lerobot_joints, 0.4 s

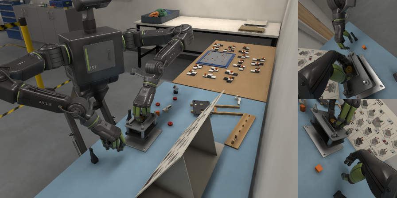R joints 97 55 -115 109 82 -34 9, 477 -169 57, 0 0 -100, 66 75 0, 31, tips 15 24 125, 24 70 125, 6 69 125, -10 40 66, -21 39 59. L joints 103 31 -111 109 86 -37 14, 442 0 114, 2 0 -100, -40 92 -1, 19, tips 16 -29 125, 24 -63 125, 6 -63 125, -10 -43 56, -22 -42 51. Torso joints 377. Base. Camera 1116 -468 673, -69 52 -50, 61 79 -2
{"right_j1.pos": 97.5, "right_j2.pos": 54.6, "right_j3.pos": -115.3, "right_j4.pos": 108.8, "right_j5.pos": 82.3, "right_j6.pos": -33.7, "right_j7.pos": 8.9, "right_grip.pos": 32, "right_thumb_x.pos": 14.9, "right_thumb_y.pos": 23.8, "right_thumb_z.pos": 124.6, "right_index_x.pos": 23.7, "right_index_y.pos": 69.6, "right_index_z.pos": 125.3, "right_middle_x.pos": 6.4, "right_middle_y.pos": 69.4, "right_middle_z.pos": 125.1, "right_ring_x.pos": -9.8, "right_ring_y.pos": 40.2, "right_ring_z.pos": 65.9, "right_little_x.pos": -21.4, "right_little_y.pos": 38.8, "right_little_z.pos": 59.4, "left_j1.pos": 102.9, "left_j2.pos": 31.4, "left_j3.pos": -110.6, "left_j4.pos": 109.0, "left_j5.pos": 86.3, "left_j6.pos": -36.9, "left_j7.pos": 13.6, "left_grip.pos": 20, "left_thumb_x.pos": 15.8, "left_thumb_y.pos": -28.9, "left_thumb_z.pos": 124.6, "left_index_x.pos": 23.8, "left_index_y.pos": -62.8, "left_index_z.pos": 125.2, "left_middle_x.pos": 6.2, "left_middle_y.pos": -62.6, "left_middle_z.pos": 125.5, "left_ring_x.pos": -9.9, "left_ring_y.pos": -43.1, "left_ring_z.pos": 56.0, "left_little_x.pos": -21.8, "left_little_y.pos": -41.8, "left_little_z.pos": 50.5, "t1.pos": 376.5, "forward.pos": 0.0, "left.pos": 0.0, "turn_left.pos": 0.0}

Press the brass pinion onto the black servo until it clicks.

{"right_j1.pos": 97.5, "right_j2.pos": 54.5, "right_j3.pos": -115.3, "right_j4.pos": 108.8, "right_j5.pos": 82.3, "right_j6.pos": -33.7, "right_j7.pos": 8.9, "right_grip.pos": 32, "right_thumb_x.pos": 15.0, "right_thumb_y.pos": 23.9, "right_thumb_z.pos": 124.7, "right_index_x.pos": 23.7, "right_index_y.pos": 69.5, "right_index_z.pos": 125.3, "right_middle_x.pos": 6.4, "right_middle_y.pos": 69.5, "right_middle_z.pos": 125.0, "right_ring_x.pos": -9.8, "right_ring_y.pos": 40.1, "right_ring_z.pos": 65.9, "right_little_x.pos": -21.2, "right_little_y.pos": 38.8, "right_little_z.pos": 59.5, "left_j1.pos": 102.8, "left_j2.pos": 31.3, "left_j3.pos": -110.6, "left_j4.pos": 108.9, "left_j5.pos": 86.3, "left_j6.pos": -36.9, "left_j7.pos": 13.6, "left_grip.pos": 32, "left_thumb_x.pos": 15.7, "left_thumb_y.pos": -22.3, "left_thumb_z.pos": 124.7, "left_index_x.pos": 24.0, "left_index_y.pos": -69.2, "left_index_z.pos": 125.2, "left_middle_x.pos": 6.3, "left_middle_y.pos": -70.1, "left_middle_z.pos": 125.4, "left_ring_x.pos": -10.0, "left_ring_y.pos": -42.2, "left_ring_z.pos": 57.5, "left_little_x.pos": -21.6, "left_little_y.pos": -41.3, "left_little_z.pos": 52.5, "t1.pos": 376.5, "forward.pos": 0.0, "left.pos": 0.0, "turn_left.pos": 0.0}
